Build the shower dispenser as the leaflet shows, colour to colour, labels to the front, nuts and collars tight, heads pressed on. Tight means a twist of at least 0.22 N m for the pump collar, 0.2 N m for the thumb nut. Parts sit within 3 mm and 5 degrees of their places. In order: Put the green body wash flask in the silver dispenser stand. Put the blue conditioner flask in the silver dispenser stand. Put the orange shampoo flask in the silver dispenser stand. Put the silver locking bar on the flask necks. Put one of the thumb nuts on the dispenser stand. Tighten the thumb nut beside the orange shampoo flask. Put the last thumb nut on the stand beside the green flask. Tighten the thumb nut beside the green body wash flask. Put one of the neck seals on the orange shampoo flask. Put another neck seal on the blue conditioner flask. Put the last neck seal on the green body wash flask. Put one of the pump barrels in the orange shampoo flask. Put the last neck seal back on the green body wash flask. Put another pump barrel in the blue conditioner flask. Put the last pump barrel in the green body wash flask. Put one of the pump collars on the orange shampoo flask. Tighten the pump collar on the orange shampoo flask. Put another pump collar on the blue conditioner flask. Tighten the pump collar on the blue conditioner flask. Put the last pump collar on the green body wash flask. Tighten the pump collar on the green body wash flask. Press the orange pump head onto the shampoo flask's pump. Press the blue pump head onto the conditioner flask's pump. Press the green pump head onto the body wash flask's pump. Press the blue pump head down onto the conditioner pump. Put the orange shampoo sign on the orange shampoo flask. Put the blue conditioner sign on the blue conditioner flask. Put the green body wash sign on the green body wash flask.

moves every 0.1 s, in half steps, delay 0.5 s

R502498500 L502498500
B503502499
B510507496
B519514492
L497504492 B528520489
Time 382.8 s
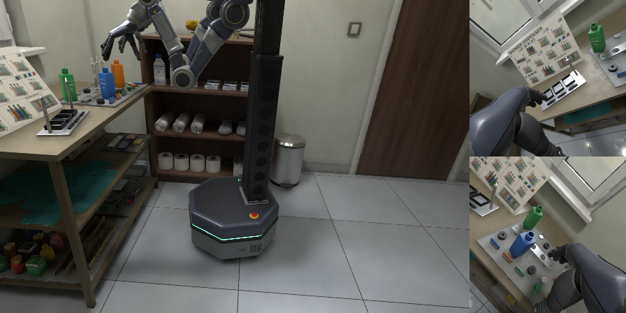C527 R367551645500600500402500481096t515488623i521606624m504606625r487607622l472604602e433563641 L390544542500600500598500520096t515512623i521394624m504394625r487393622l472396602e451561538

B537526486
B543531483
B548534481
B551536480
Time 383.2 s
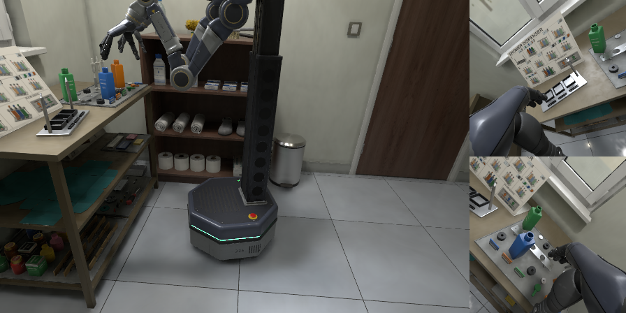C527 R365551644500600499402500482096t515488623i521606624m504606625r487607622l472604602e430563638 L386544540500600499598500518096t515512623i521394624m504394625r487393622l472396602e446560535

B553536479
B552536479
B550535480
B545532482
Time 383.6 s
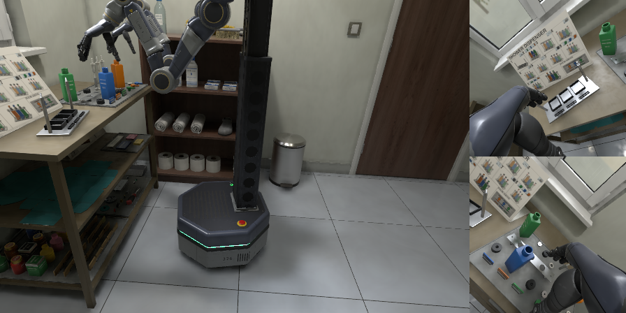C527 R351551634500600500401500487096t515488623i521606624m504606625r487607622l472604602e417563626 L367545529500600500599500513096t515512623i521394624m504394625r487393622l472396602e428561521

B539528484
B532523487
B524517491
B514510495
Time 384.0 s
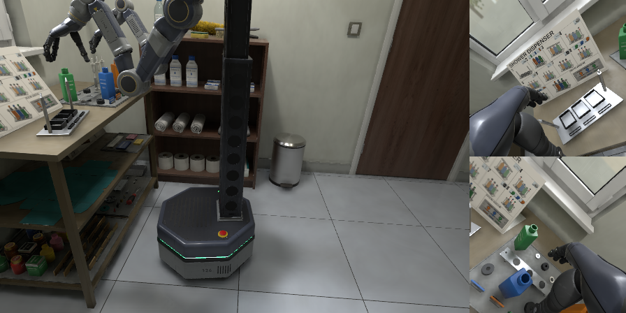C527 R335551624500600500400500493096t515488623i521606624m504606625r487607622l472604602e400563611 L344545518500600500600500507096t515512623i521394624m504394625r487393622l472396602e404560507

B505504498
R506498503
hold
hold
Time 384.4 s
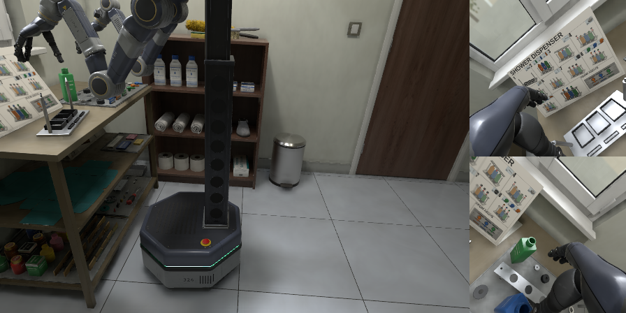C527 R323551617500600500400500497096t515488623i521606624m504606625r487607622l472604602e388563603 L328545511500600500600500503096t515512623i521394624m504394625r487393622l472396602e388561498

hold
hold
hold
hold
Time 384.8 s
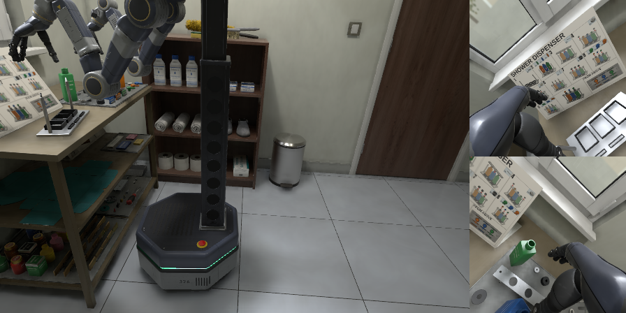C527 R324551617500600500400500497096t515488623i521606624m504606625r487607622l472604602e387563602 L328544512500600500600500503096t515512623i521394624m504394625r487393622l472396602e387561497

hold
hold
hold
Rr500498500
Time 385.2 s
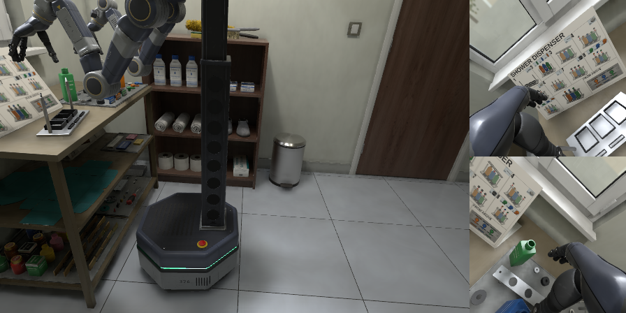C527 R323551617500600500400500497096t515488623i521606624m504606625r487607622l472604602e387563602 L327545511500600500600500503096t515512623i521394624m504394625r487393622l472396602e387560497

Ri501500500m501500500r500475500l501490505
Ri502500500m502500500r501445484l504460505
Rr502441459l507438484
Ri502500500r503461446l506448457
Rr501487462l503475456
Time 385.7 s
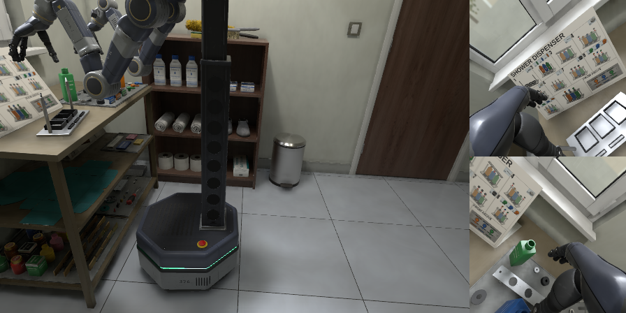C527 R323551617500600500400500497096t515488623i521606624m504606625r487606622l472604602e387563602 L327544511500600500600500503096t515512623i521394624m504394625r487393622l472396602e387560497

Rr501498484l500497475
Rr500500495l500500493
R500496498t500505501i500492501m500495500r500500498l501501495 L504496498t500496501i500504501m500505500r500505500l500503502e501500510
R491486493500496500500t500512501i500485501m500488500 L511488487500500502500e511500545
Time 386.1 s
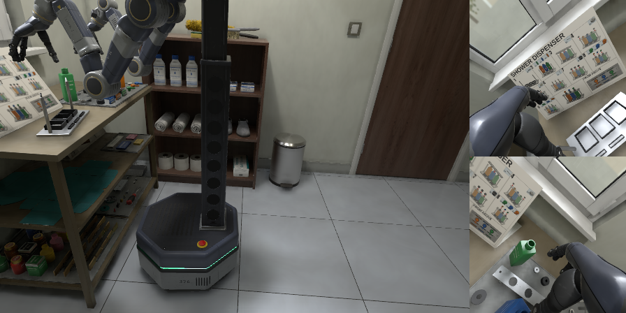C527 R323551617500600500400500497096t515488623i523605624m506606625r489542584l478542588e387563602 L327544511500600500600500503096t515512623i521394624m504394625r487393622l472396602e387561497

R480480486500490500500i500486500m500488500 L524488475501502506500i500506501m500505500r500505500l500503502e523504564
R470490481500480500500t500513500i500489500m500488500 L538508464499504512500t500493500i500506500m500505500r500505500l500504502e545526529
R461502476500470500500t500513500i500488500m500488500 L549526453498506518500t500494500i500505500m500505500r500505500
R455512473500464502500t500514500i500489500m500488500 L556538440500506522500t500495500i500504500m500505500r500505500l500503501
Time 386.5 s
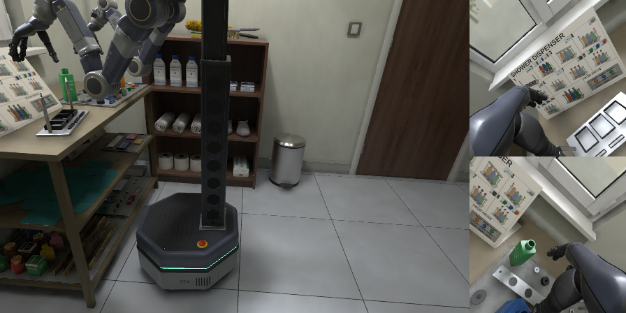C527 R323551617500600500400500497096t515489623i524603625m506605625r490540566l478538562e387563602 L327544511500600500600500503096t515511623i521395625m504395625r487394622l472396603e387560498

R451518471500462502500t500506500i500495500m501489500 L559546433501506524500t500495500i500505500m500505500r500505500
R453518473500464502500t500504500i500497500m501495500 L560548435501508524500t500494500i500505500m500505500r500505500
R457516474500464502500t500503500m500496500 L560546439500508522500t500494500i500504500m500505500r500505500l501506503
R466514479500464502500t500499500i500499500m500499500 L558544442502508522500t500494500i500505500m500505500r500505500l501514504
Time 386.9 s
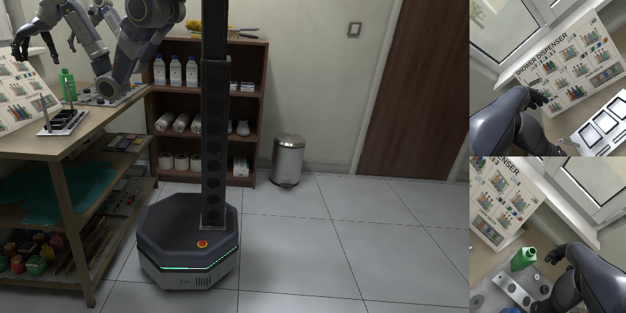C527 R316549613501600500402501483067t515505624i524586625m506589625r490540566l479539560e382559603 L334546504491600500600509500086t515503624i521404625m504402625r488402622l472401605e396566504

R472512483500466500500t500507499i500496499m500495499r500500499 L556544444502508522500t500495500i500505500m500505500r500505500
R477510488500470500500t500501500i500499500m500499500r500501500 L551542452502506522500t500495500i500505500m500505500r500505500l500508501
R483506492498474502500t500509499i500496499m500496499r500500499l500500499 L544538461503506524500t500495500i500505500m500505500r500505500l500504500
R491504495498484502500t500499500i500501500m500502500r500500501l500499500 L530524475502504516500t500495500i500505500m500505500r500505500l500503500e590458513
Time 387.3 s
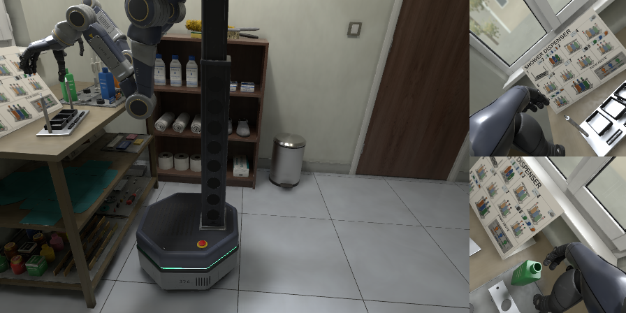C527 R305554607500600500411500455051t515513624i524579625m507580625r490540566l479539560e378555603 L346556490473596501596527494074t515497624i521409625m504408625r488408622l472403606e428576492

R498502498 L511510489t500495500i500505500m500505500r500505500l500504500e527486509
Rt500497501l500500501 L500502498502500502500t500496500i500505500m500505500r500505500l500504500e500500504
L500500500t500496500i500505500m500505500r500505500l500504500
L502498500500500500500t500496500i500505500m500505500r500505500l500504500
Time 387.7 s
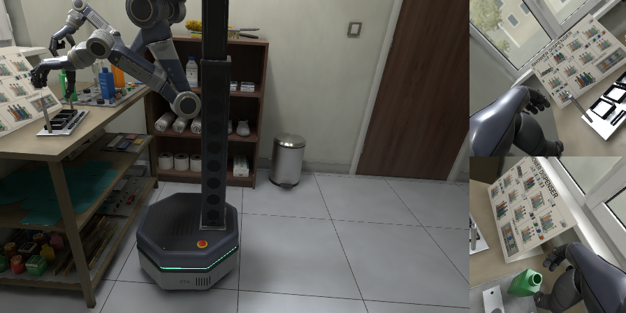C527 R299556604500600500424500436044t515517624i524576625m506576625r490540566l479539559e374551605 L357564479457590505590543489062t515491624i521415625m504414625r488414622l473417609e465569490

Lt500496500i500505500m500505500r500505500l500504500
Lt500496500i500505500m500505500r500505500l500504500
R502498500 L502500502t500496500i500505500m500505500r500505500l500504500
Lt500496500i500505500m500505500r500505500l500504500
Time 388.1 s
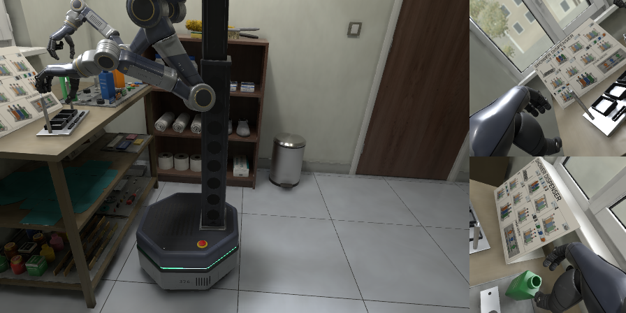C527 R299556604500600500425500434047t515516624i524577625m507578625r490540567l479539560e374551605 L357566478455589506588546490050t515486624i521421625m504420625r488420622l473422609e469567491

R504496500 Lt500496500i500505500m500505500r500505500l500504500
Lt500496500i500505500m500505500r500505500l500505500
Lt500496500i500505500m500505500r500505500l500505500
Lt500496500i500505500m500505500r500505500l500505500
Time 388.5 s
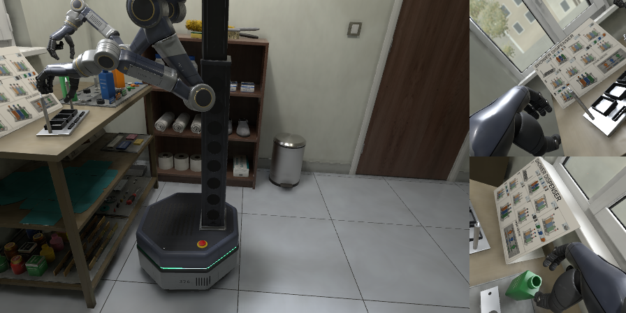C527 R299556604500600500425500434046t515516625i524577625m507578625r490540567l479539560e374551605 L358566478455589505588545489039t515481624i521428625m504426625r488426622l473427609e469567491

Lt500496500i500505500m500505500r500505500l500506500
Lt500496500i500506500m500505500r500505500l500506500
L509504491500502504500t500495500i500506500m500505500r500505500l500506500
L516512482501504510500t499495500i500506500m500505500r500505500l500506500
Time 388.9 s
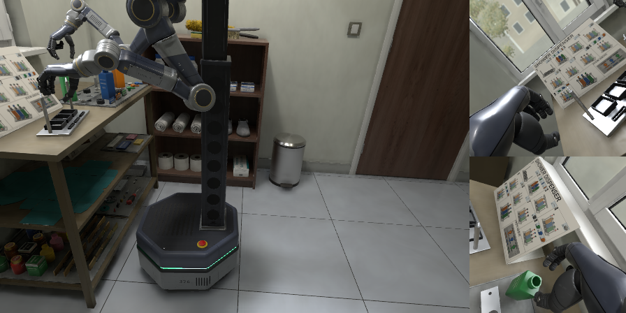C527 R299556604500600500425500434046t515516625i524577625m507578625r490540567l479539560e374551605 L358566478455589505588545489029t515477624i521434625m504433625r488432622l472433609e469567491

L514510484501502510500t499495500i500506500m500505500r500505500l500506500
Lt500495500i500506500m500505500r500505500l500505500
Lt500495500i500506500m500505500r500505500
R500500500 L502500500t500495500m500505500r500505500
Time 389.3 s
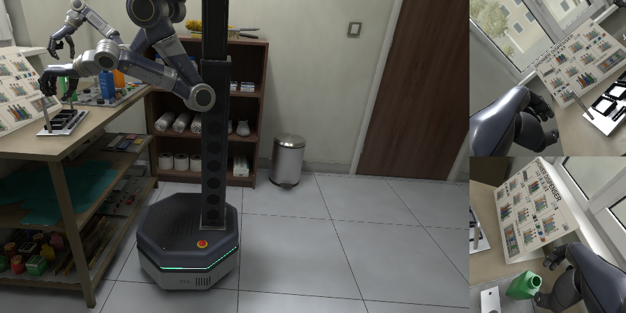C527 R299556604500600500425500434046t515516625i524577625m507578625r490540567l479539560e374551605 L358566477454589506588546489017t516472624i521440626m504439625r488439622l472440610e470566491

Lt500495500m500505500r500504500
R502500500 Lt500495500r500503500
R496514498 Lt500495500
R488534497 Lt500498499i500501499
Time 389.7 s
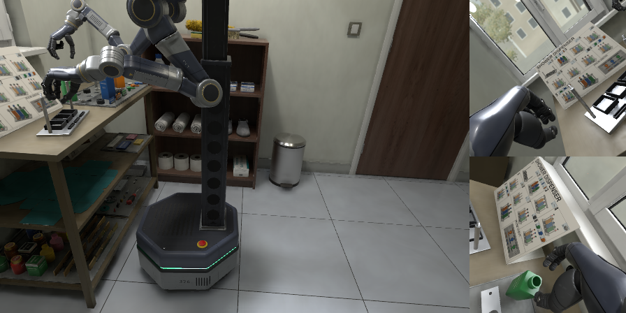C527 R299556604500600500425500434046t515516625i524577625m507578625r490540567l479539560e374551605 L360567475450587507586550488005t515466624i521447626m504445626r488445622l472446610e474563492

R488546497 Lt501489496i500506497m500503498
R492548499 Lt502479491i499512495m500505497
R498540500 Lt504468483i498518491m500508495
R504528500
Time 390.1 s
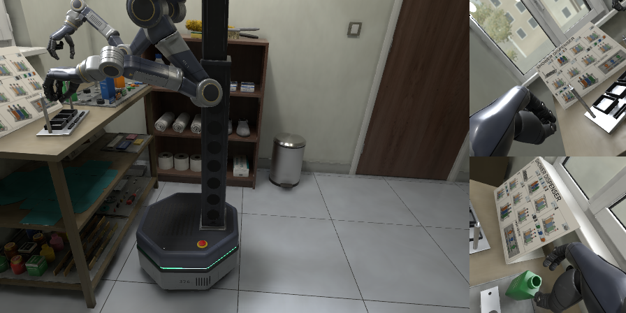C527 R298557604500600500425500434046t515516625i524577625m507578625r490540567l479539560e374551605 L360567475450587507586550488000t515461625i521449626m504450626r488449622l472447610e475563492

R504520500 Lt505472485
R504516500 Lt506474486
R502510500
hold
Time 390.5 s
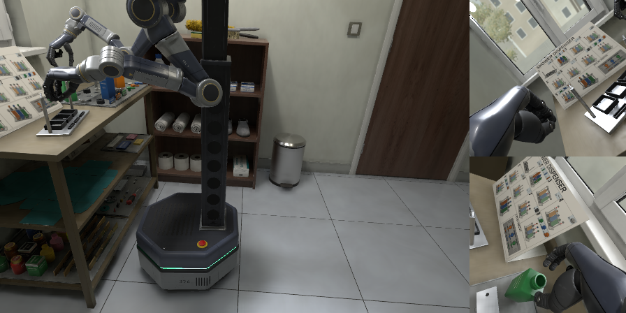C527 R296567604500600500425500434046t515516625i524577625m507578625r490540567l479539560e377554605 L360567475450587507586550488000t514455623i522449625m504451624r488449622l472447610e475563492

hold
Rt500503500i500498501m500498501
Rt500512500i500490501m500490501
Rt500513500i500489500m500488500
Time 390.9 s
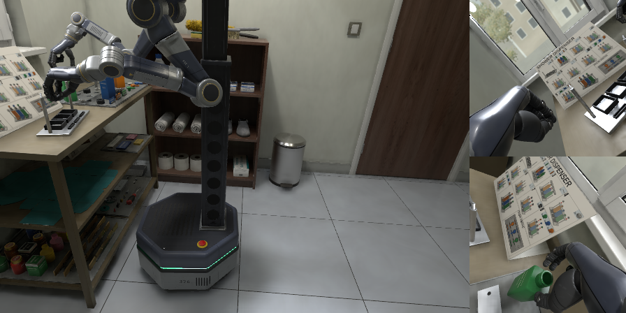C527 R296571604500600500425500434046t515516625i524577625m507578625r490540567l479539560e378555604 L360567475450587507586550488000t513453622i522450625m503451624r488449622l472447610e475563492

Rt500511500m500488500
Rt500507499i499495499m500496499r500500499l500500499
Rt501517495i499491498m499492497r500500497l500500497
Rt503528489i498486496m499488494l501500497
Rm499487494r500500497
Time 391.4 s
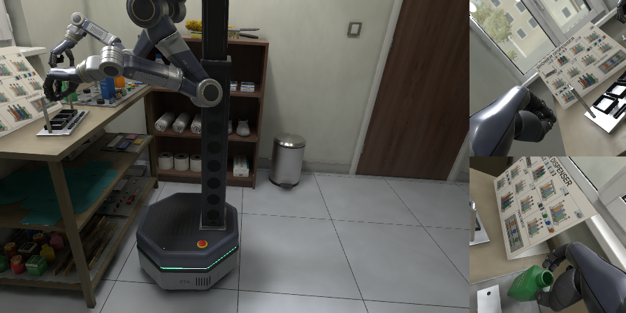C527 R296571604500600500425500434029t515525625i524569626m507570626r490540567l479539560e378555604 L360567475450587507586550488000t514453622i522449625m503451624r488449622l472447610e475563492

Rt502521493m500488496r500500497l501501497
Rt502515495i499489497m500491497r500500497
Rt501514495i499490497m500492497r500500497
R502498500t501512496i499492498m500493497r500500497l500500498
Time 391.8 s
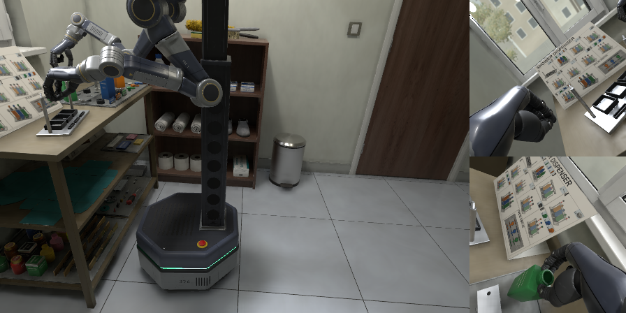C527 R296571604500600500425500434020t515531624i524566625m506566625r490540564l478539558e378555604 L360567475450587507586550488000t514453622i522449625m503451624r488449622l472447610e475563492

R502482500t501512497m500494498l500500498
R504458498r500501497l500500498
R511438487500494500500t502513496l500501498
R519428472500486500500i498494498
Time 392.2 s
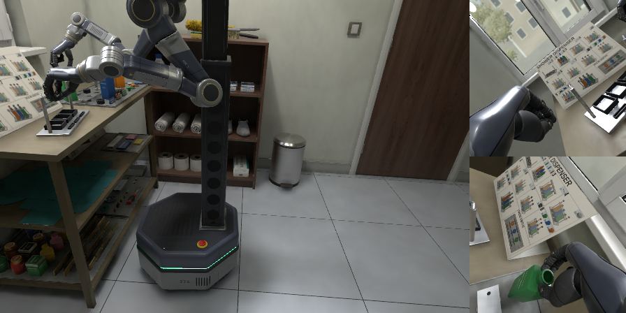C527 R296571604500600500425500434020t515530624i524565625m506565625r490540561l479540555e378555604 L360567475450587507586550488000t514453622i522449625m503451624r488449622l472447610e475563492

R525422453500476500500
R534422438500466500500i499493498r500501499l500501499
R539428430500462500500t503516495i499491497m500493497
R540434425500462500500t503520494i499489497m500491497
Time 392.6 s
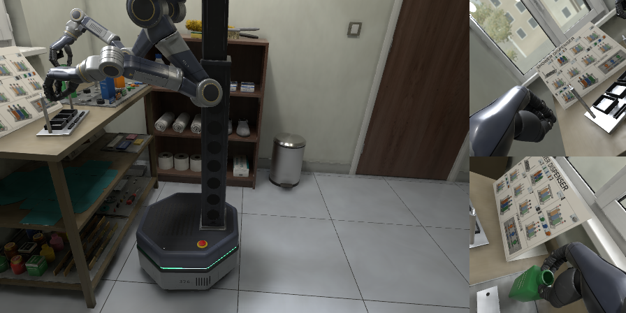C527 R297564603500600500426500433020t514529624i524564625m506565625r490541558l479540552e376553605 L360567476450587507586550488000t514453622i522449625m503451624r488449622l472447610e475563492

R538438426500462498500t503521493m500490496r499502499e477470496
R538438426500462498500i498489497e479464528
R538440426500464498500t503520494e480460540
R540442425498464498500e479456528
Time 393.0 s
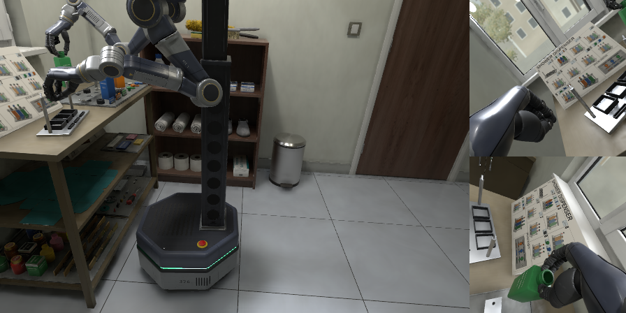C527 R304547590499600500444500417020t515530624i524565625m506565625r490541557l478542551e370547602 L360567475450587507586550488000t514453622i522449625m503451624r488449622l472447610e475563492

R542450421498462498500t503518494m500491497e479458508
R542462417498462500500e481464492
R542494417498464500500t502516495i498491497m500492497e489480495
R540528423498464498500m500493497e499496506
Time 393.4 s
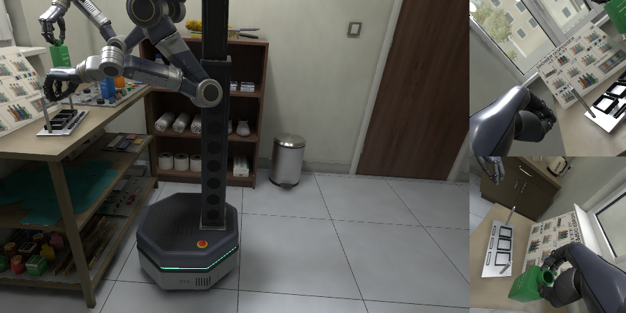C527 R312534573500600501469501405019t515530624i524565625m506565625r490543556l478542551e366539605 L360567475450587507586550488000t514453622i522449625m503451624r488449622l472447610e475563492

R532560442498470498500t502515495e508512521
R520584464498480500500e517524532
R512592483498490500500e525536528
R509584493t502518494i498490497m500492497e530544515
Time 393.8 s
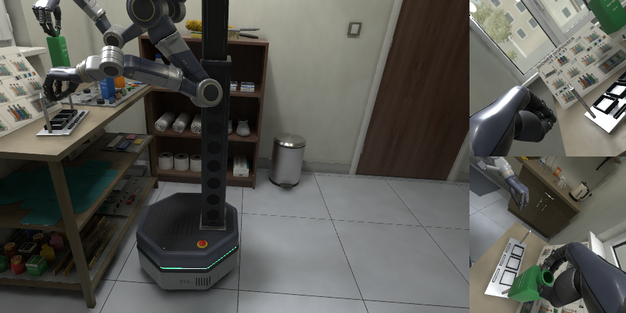C527 R321527556499600501498501400020t515530624i524565625m506565625r490543556l478542551e362532606 L360567475450587507586550488000t514453622i522449625m503451624r488449622l472447610e475563492

R506566497t502520494e525538507
R504546500 L502500500
R502526502i499489497
hold
